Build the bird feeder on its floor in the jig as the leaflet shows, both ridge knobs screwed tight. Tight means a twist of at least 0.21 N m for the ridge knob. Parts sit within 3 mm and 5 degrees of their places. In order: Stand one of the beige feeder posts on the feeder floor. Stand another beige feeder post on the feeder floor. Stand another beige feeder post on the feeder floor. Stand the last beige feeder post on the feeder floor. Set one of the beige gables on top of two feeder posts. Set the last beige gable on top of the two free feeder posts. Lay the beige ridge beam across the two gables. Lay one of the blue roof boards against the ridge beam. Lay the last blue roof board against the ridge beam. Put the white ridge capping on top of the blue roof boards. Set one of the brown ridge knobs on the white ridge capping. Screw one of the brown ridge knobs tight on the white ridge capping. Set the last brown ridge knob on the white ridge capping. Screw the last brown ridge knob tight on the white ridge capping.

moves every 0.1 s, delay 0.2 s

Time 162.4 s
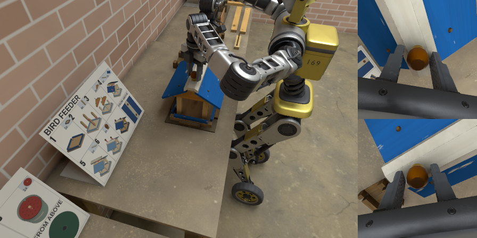C546 R527636487500600500453500412040e563588549 L514637442500600499573499431040e539591375

R500500500500447500500 L500500500500447501500e502496499
R500500500500447500500 L500500500500447501500
R500500500500447501500 L500500500500447500500
R500500500500451500460 L500500500501451500460e502496500
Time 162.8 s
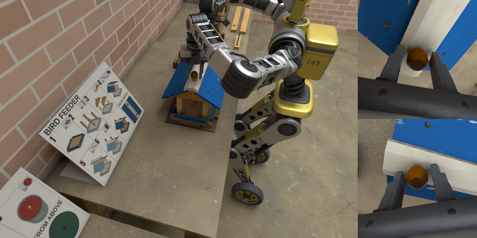C546 R527636487501600499522499403040e562591550 L514637442500600499600500495040e539589375

R500500500501470500500 L500500500500469500500
R500500500500489500500
R500500500500498500500
hold
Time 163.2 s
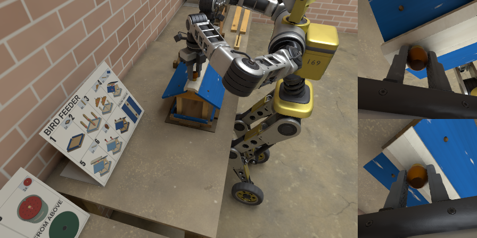C546 R527636487500600500577500437029e562593549 L514637442500600499581500558029e540588375

hold
R500500500500523500500 L500500500500523500500
R500500500500545500500e502491500 L500500500500545500500
R500500500500552500500 L500500500500552500500
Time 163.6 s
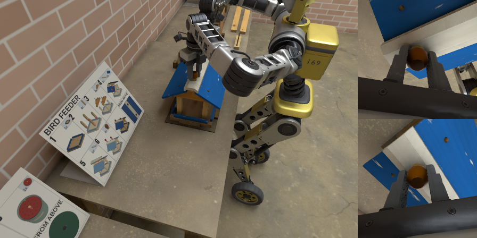C546 R527636487500600500576500435029e562593549 L514637442500600499583500555029e540588375

R500500500500553500500 L500500500500553500500
R500500500500553500500 L500500500500553500500e500501500
R500500500500553500500 L500500500500553500500
R500500500500553500500 L500500500500553500500
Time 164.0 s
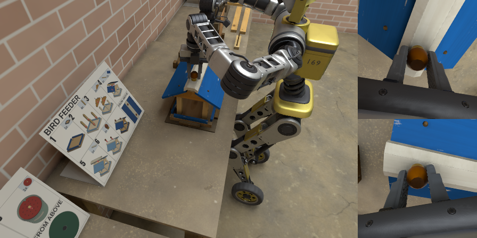C546 R527636487500600500506500400029e563590549 L514637442500600499598500479029e539590375

R500500500500554499500 L500500500500553500500
R500500500500554499500 L500500500500553500500e499502501
R500499500500553500500 L500500500500553500500
R500499501500553500500e504488499 L500500501500553500500
